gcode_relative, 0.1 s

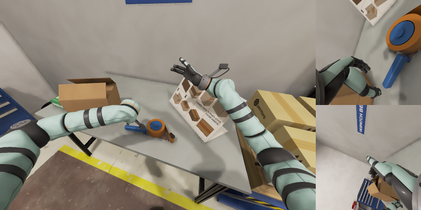R 566 -69 398, -25 90 37, 93 32 -16, 0, tips 54 80 67, 19 67 88, 4 71 94. L 545 151 123, 8 41 -91, -98 22 1, 54, tips 13 -6 104, 18 -73 105, 3 -73 105. Base. Head 0 33. Camera 157 0 565, 75 0 -66, 0 -100 0

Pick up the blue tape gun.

T1 G91 G1 X0.2 Y-0.4 Z-0.1
T2 G91 G1 X0.9 Y-0.7 Z-4.6 A-0.2 B-0.2 C0.6 S54.3
